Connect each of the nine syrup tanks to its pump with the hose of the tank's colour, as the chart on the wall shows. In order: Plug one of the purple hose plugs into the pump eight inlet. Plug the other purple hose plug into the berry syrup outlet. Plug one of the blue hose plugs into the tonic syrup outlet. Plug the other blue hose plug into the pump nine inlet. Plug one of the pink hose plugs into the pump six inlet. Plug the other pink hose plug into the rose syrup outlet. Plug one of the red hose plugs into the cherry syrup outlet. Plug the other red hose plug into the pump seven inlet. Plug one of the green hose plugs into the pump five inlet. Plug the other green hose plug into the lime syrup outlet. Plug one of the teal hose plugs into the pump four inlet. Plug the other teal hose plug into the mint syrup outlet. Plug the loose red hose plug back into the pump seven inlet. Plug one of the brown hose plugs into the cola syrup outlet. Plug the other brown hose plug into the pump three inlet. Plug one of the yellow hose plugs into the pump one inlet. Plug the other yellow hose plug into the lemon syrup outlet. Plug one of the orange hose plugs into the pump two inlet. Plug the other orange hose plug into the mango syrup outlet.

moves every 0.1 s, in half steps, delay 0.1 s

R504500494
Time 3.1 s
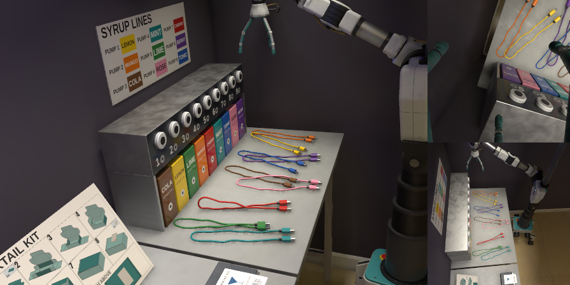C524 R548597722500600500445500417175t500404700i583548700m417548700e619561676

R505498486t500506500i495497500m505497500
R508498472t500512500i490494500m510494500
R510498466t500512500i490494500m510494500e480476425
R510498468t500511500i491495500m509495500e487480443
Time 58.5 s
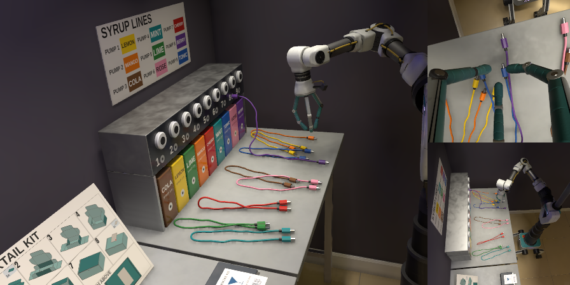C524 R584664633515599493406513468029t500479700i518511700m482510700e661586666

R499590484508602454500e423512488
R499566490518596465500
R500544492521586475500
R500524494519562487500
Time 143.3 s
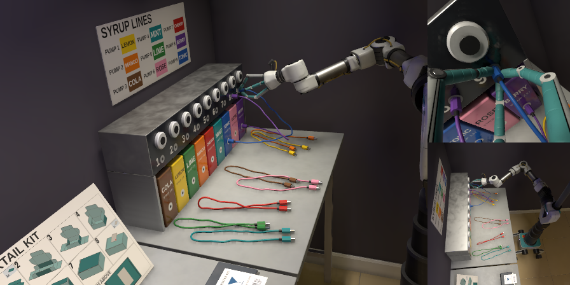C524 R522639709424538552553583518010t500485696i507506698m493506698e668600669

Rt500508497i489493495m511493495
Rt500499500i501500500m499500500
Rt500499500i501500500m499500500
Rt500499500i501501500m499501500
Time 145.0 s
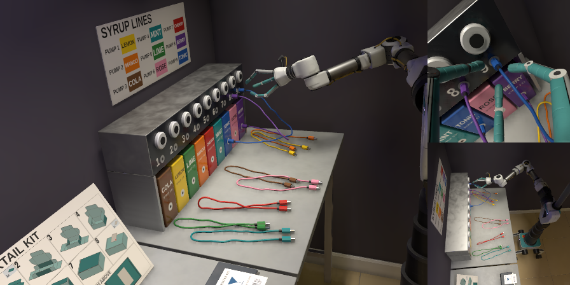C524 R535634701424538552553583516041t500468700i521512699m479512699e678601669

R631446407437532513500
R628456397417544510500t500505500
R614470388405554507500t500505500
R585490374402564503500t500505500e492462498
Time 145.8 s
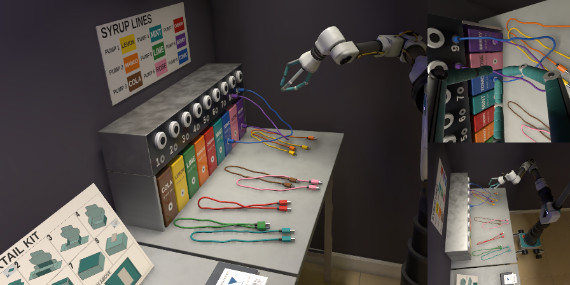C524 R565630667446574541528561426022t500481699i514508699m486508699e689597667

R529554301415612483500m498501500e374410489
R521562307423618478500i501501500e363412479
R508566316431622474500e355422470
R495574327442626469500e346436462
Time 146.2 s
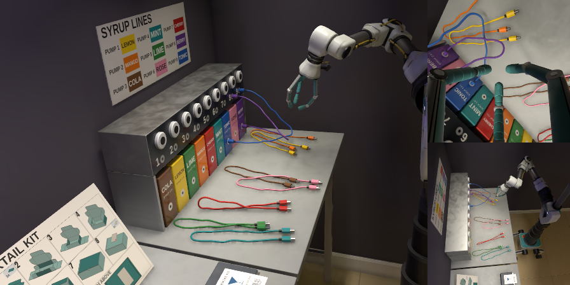C524 R571640637473593526479521404028t500479699i518510700m482510700e670583666

R485584335450628463500e342454455
R480596345460628460500
R478608357470626456500
R477618377481622453500
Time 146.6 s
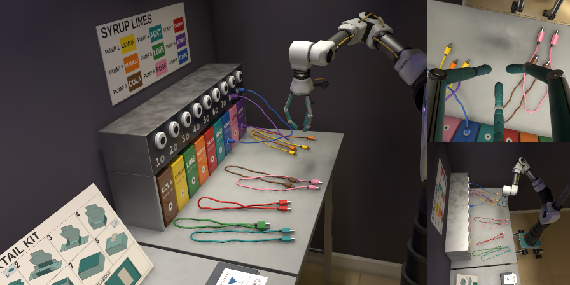C524 R571654611504600508425508434029t500479699i518511700m482510700e645573659

R478622397489616451500e368536451
R478612421498610456500e390538454
R481598443506604462500e414536461
R488574461516598471500e443522471
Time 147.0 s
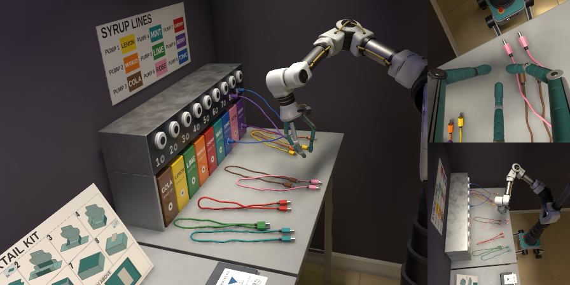C524 R569672595529595491405528488029t500479699i518511700m482510700e623577650

R493552478521588479500e465506478
R497530488519562489500e483500487
hold
hold
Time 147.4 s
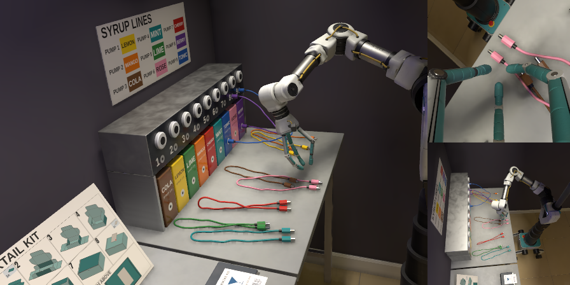C524 R568680591535592486413538531029t500479699i518511700m482510700e615579646

hold
R502498496
hold
R504500496
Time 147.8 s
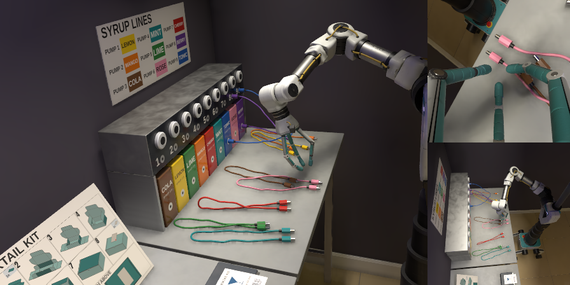C524 R568680591535593486414538535029t500479699i518511700m482510700e615578645

R511516491
R521536483
R529552476
R531558474
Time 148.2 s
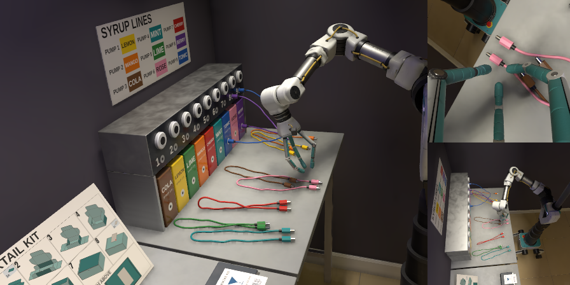C524 R569683590535593486414537535029t500479699i518511700m482510700e615579646

R523554479
R515546485
R506538492e490514497
R504532494e490514497
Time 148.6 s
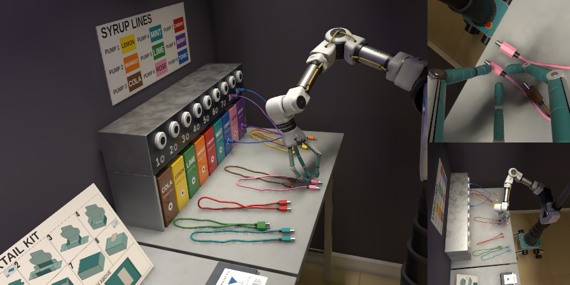C524 R573692587535593486414537535029t500479699i518511700m482510700e614583646

R506522494
R508512494
R514508493
R516508493500500498500t500499501i497498500m502498500
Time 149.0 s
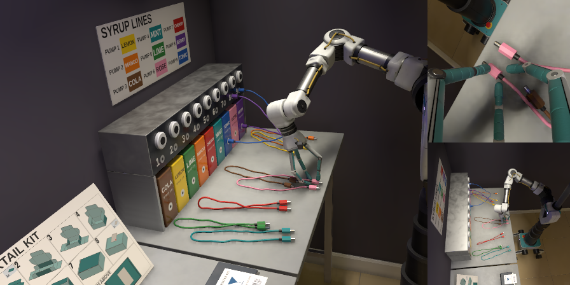C524 R574695586535593486414538535030t500478699i518511700m482510700e612584646

R512510495497500490500i495497500m504497500
R508510496493500482500t500499500m504497500
R504508496493500482500i496498500m504498500
Ri496498500m504498500
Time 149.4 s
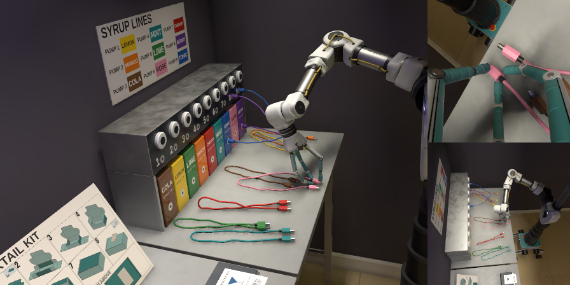C524 R575695586540590484416543534023t500477699i513507699m487507699e612586646

Ri496499500m504499500
Rt500503499i497500499m503500499
R504496496t500510497i490496496m510496496
R504486496t500516496i483491493m517492493
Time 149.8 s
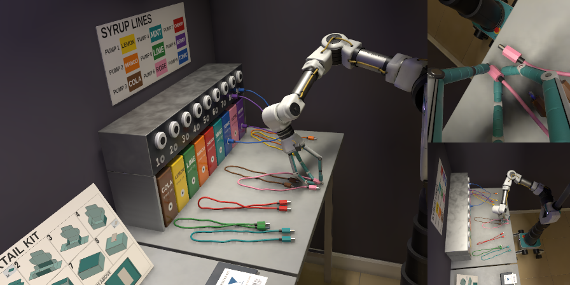C524 R575696586543588483418547533020t500476699i511505699m488505699e610588645

R502474498t500516496i481490492m519490492
R502460498t500513497i482489492m518489492
R502450498t500512496
R500444498
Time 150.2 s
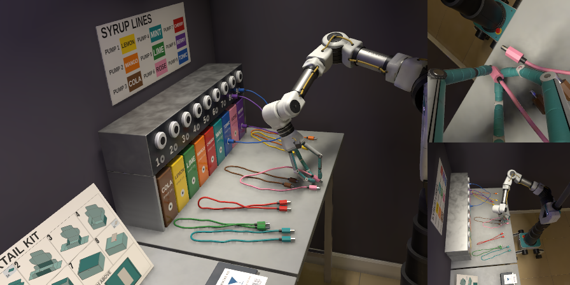C524 R576693585544588482418547533013t500481698i508505698m492505698e611587645

R500454498m515489493e508476498
hold
hold
hold
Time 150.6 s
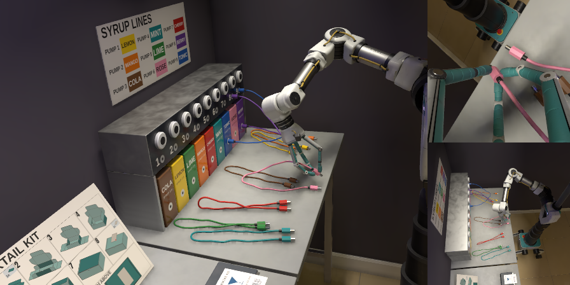C524 R576686586543588483418547533013t500481698i508504698m491504698e612583645

hold
hold
hold
hold
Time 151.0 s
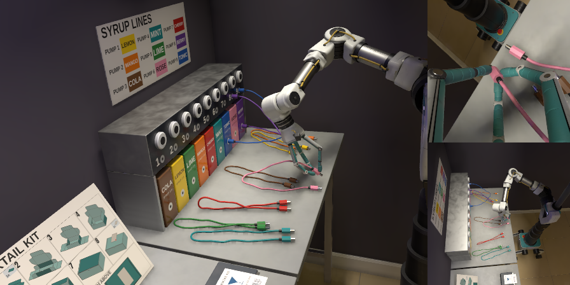C524 R576686586544588483418547533012t500481698i507504698m491504698e612582645

Ri485489493
hold
hold
hold
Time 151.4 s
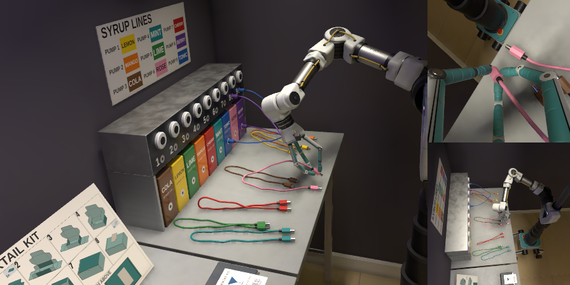C524 R576686586544588483418547533012t500480698i508504698m491504698e612582645

R487494509490478505500t500516495i481488491m519487491
R471492524479456509500t500522492i474483486m526482486
R454488542469436512500t500523492i473483485m527482485
R439488555465426516500i473483485m527482485
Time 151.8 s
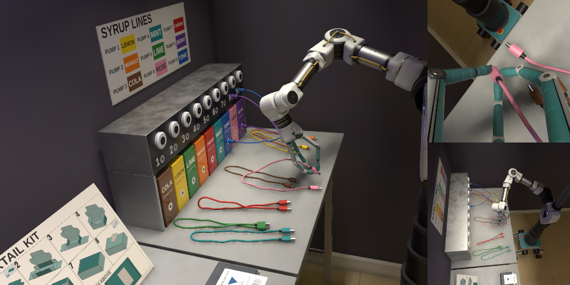C524 R573685588544588483414547520011t500481698i507503698m492504698e612584646

R428486566469416526500e501532510
R422484576474410539500e511520515
R413484587487404555500e533506526
R407486597498398568500e550504537
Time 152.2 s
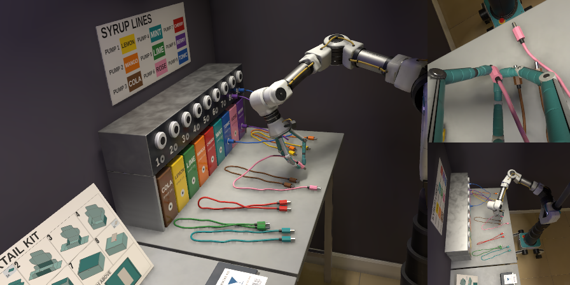C524 R562684598538591486410533473011t500481698i506503697m492503698e612589647

R402488605512392577500e564502544
R400492607524388579500e574508548
R400494607538384578500i475482486e581514550
R400494605552384577500e581524548
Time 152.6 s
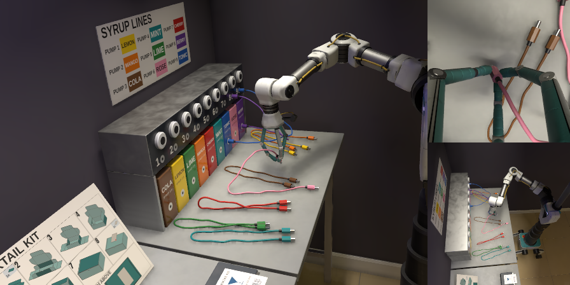C524 R544683616503600502431504427011t500481698i506503697m492503698e621589653

R400486599566386572500e576532544
R403472591577390566500e568538538
R410442573589396559500e560532533
R417414556597404553500e551522525
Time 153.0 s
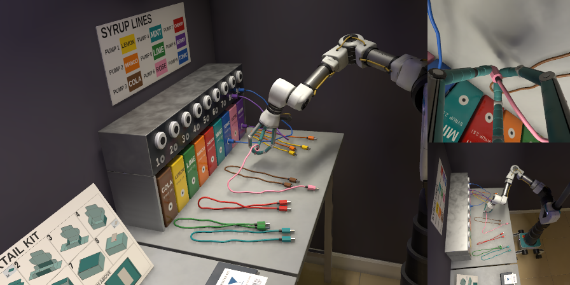C524 R525680633459588522481516403011t500481698i507503697m492503697e631593660

R428390536604414548500e541528518
R435376524608424542500e533530518
R443372519607436530500e521524513
R449376515601446516500e512512507
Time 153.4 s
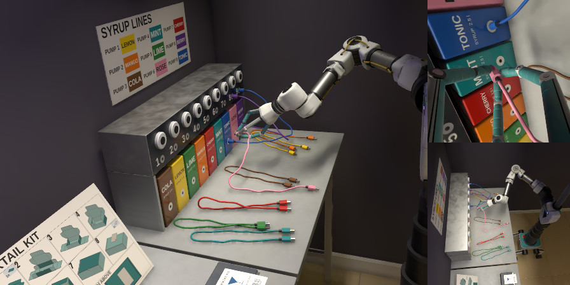C524 R511662641426557535513564424011t500481698i507503697m492503697e638596663

R455388514592454499500t500523491m526481485e506484502
R461404510581460484500e500474496
R472426506563470479500e502476498
R482450503545478482500
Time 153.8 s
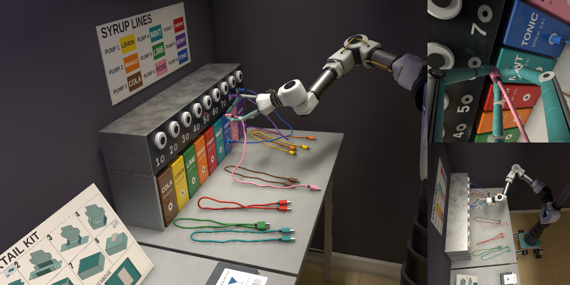C524 R503645644416539538527591467011t500481697i507503697m492503697e638595663

R490470501527488489500
R494482500514494495500
hold
hold
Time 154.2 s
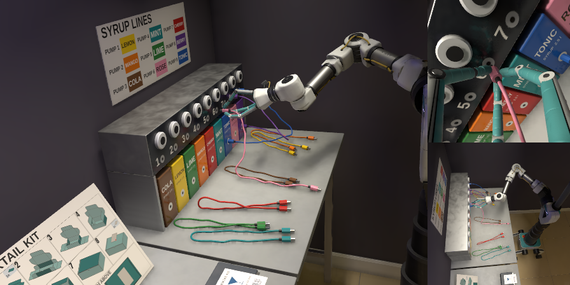C524 R501640645416538538534593483011t500481697i507503697m492503697e638593662

hold
Ri476481486
hold
hold
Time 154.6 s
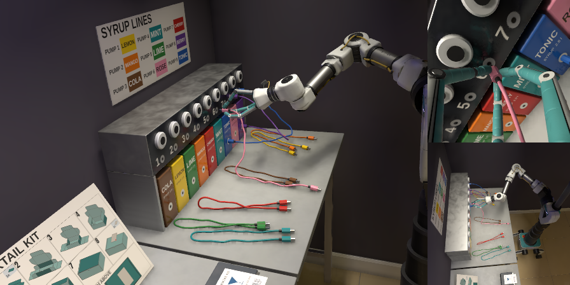C524 R501640645416538539534593484011t500480697i507503697m492503697e638592662

hold
hold
hold
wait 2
R496498500500498500500
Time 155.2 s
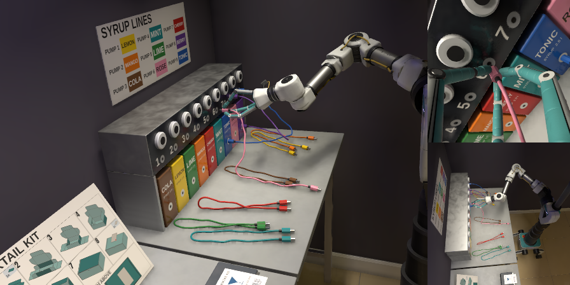C524 R501640645416538539534593484011t500480697i507502697m492503697e638592662

R490500501500496500500
R486500503
R486498503
R488496501
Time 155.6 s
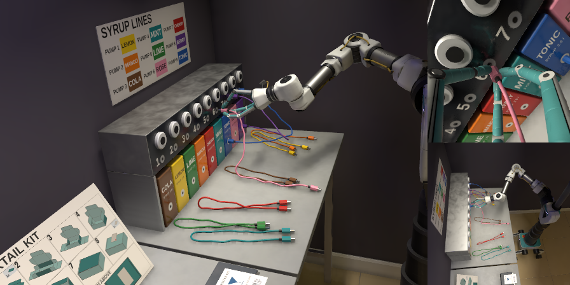C524 R500640645415538538535593484011t500480697i507502697m492503697e638593662

R490496501
R490498501
R490500501
R490498503
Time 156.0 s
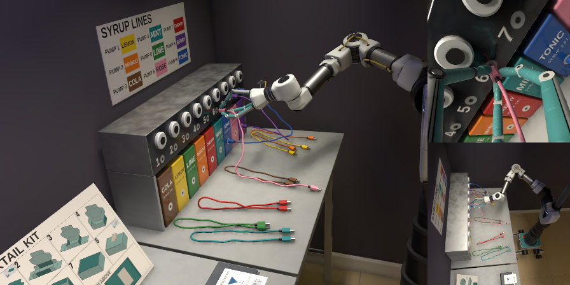C524 R498640646415538537535593485011t500480697i507502697m492503697e637593662

R490498503
R490498503t500524492m525480486
hold
hold
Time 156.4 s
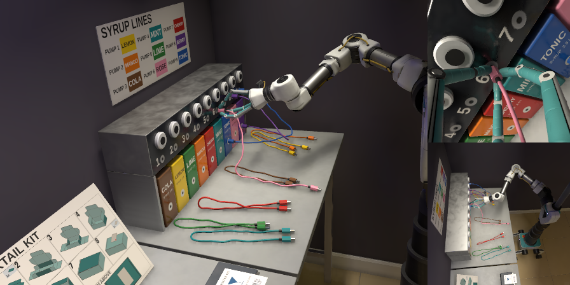C524 R497640646415538537535593485011t500481697i507503697m492503697e636593662

hold
R498498500
hold
Rt500529489i471479482m531478481
R492498504t500533487i466476478m536475477
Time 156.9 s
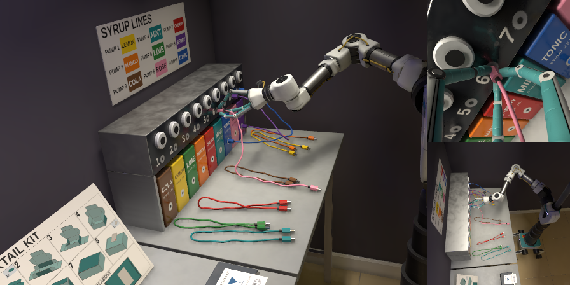C524 R496640647415538537534593485011t500480697i507503697m492503697e636593661

R488500505t500534486i465476477m537474476
R481500509t500534486
R479502511i465475477m537474475
R477502513t500532487
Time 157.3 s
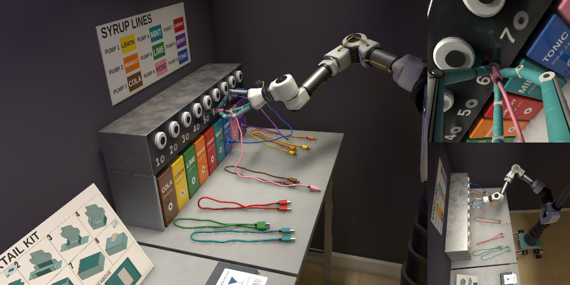C524 R496640647415538537534593485010t500482697i506504697m492503697e635593661

R477502513
R477502511i461478475m540478475
R486502507
R492502504
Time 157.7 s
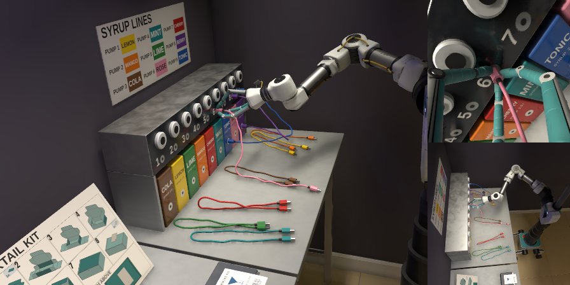C524 R494640648415537537534593485009t500483696i506505697m493505697e634593661

R498502500
R504500496
R508500494
R508500492
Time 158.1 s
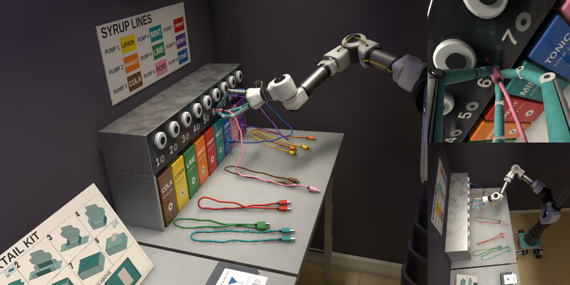C524 R494640647415537537534593485009t500483696i505505697m493505697e634593661

hold
hold
hold
R502498496
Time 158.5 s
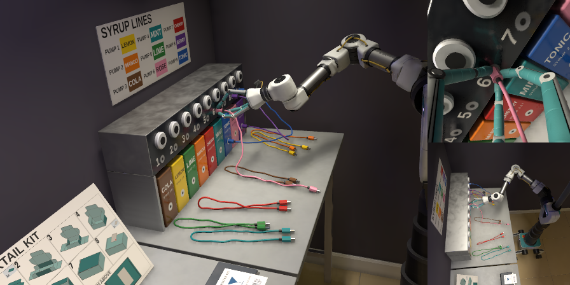C524 R495640647415537537534593485009t500482696i506505697m493505697e635593661

R500496498t500524491i470482483m530483483
Rt500508498i489494496m511494496
Rt500499500i501500500m499500500
Rt500498500i501500500m499500500
Rt500498500i501500500m499500500
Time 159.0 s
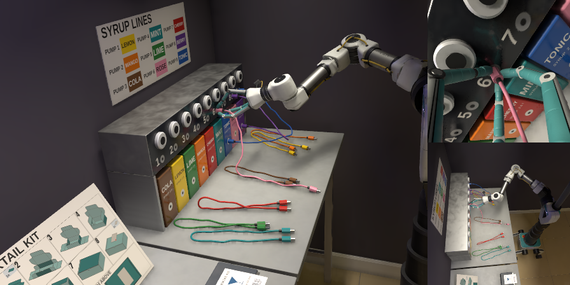C524 R495640647415538537534593485013t500481697i507506698m491506698e635593661

Rt500498500i501501500m499500500
Rt500497500i503501499m498501499
Rt500497500
Rt500497501
Rt500497500
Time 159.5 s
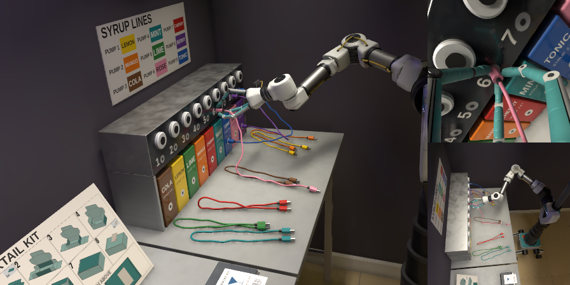C524 R495640647415538537535593485019t500479696i510507697m489507697e635593661

R502496496t500496501
R515490491i500500501
R531484484
R549476475
R568470468t500501500i502501500m497502501e549484515
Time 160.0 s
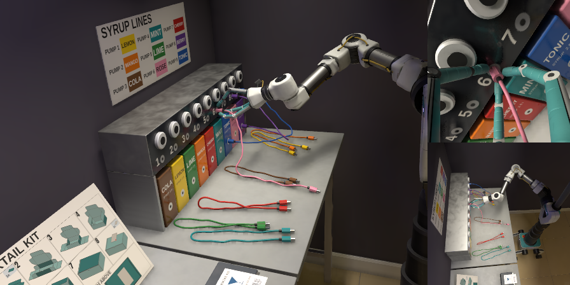C524 R496639647415538537535593485022t500475697i511507698m488507697e636593662

R582464460492504504500t500502500i504502500m496502501
R593460453482508505500t500497502i507503501m494503502
R603454448456518504500t500499503
R609448444432528500500t500500502i503501501
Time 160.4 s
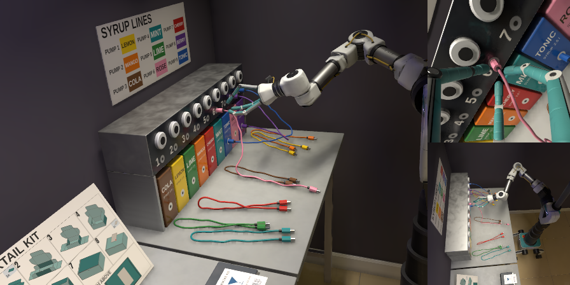C524 R507635642415538537533592481028t500475697i515509698m484509698e643591664

R609448442410540495500t500503501e564466505
R605452440398550490500t500501500m501500500e556456501
R604464432393560486500t500509497i489494496m512493496e540450494
R604480422391568480500t500503500i500500501m500500501e529452492
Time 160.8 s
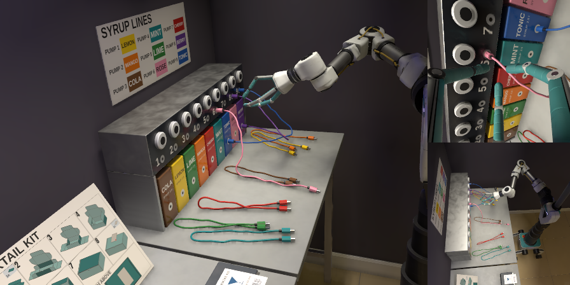C524 R524628634422553532527576440031t500476700i518510699m482510699e653587665

R607504408393578476500t500507498i492496498m507496498e509458488
R606526394395586470500t500498501i506504502m493504502e493460486
R600544385402596465500t500498501e475460483
R592556383406602459500i506503502e463466480
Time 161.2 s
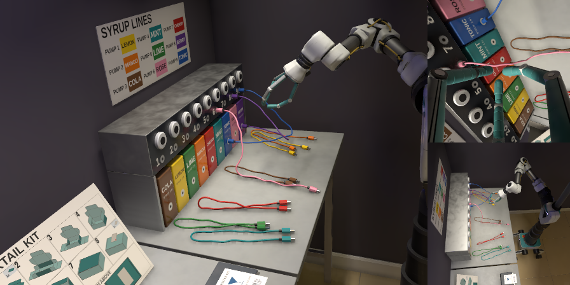C524 R541629621439577521501527404017t500483698i512507698m488507698e655579664

R578566384414610453500e445470477
R564574389423616448500e433478474
R550586397433620444500e419488472
R539598404443622439500e413504473
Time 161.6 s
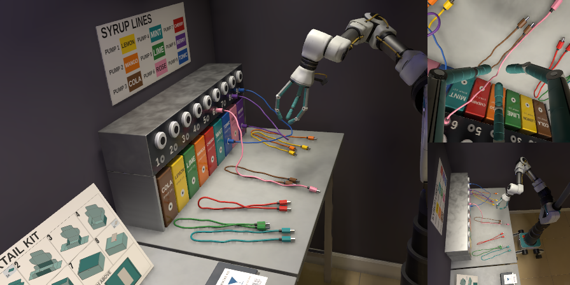C524 R556640603467594506449488415029t500479700i518510700m482511699e648574660

R529610415455622437500e407514471
R520620429466620434500e405526471
R511624443478616433500
R502622456486612433500
